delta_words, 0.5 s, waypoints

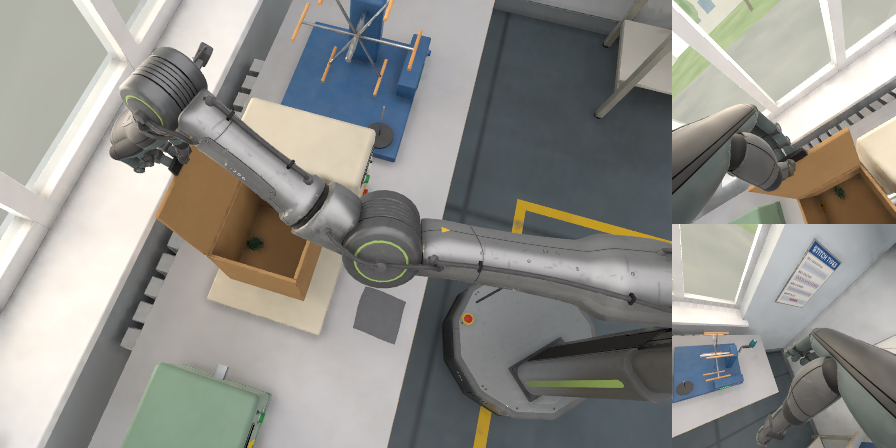R 424 268 777, 0 100 0, -46 0 89, 114, tips 18 -13 147, 25 124 148, 5 125 149, -15 125 145, -33 123 122. L -270 648 362, 14 99 -4, 95 -14 -29, 5, tips 21 -45 146, 28 -68 149, 8 -68 149, -12 -51 67, -26 -50 60. Camera 1148, 1 94 35, 100 -1 0

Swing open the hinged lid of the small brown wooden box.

R right 0 tipaway 0 L down 2 away 1 tipaway 0 open 18t498510501i500492500m500493500r500503506l500502504
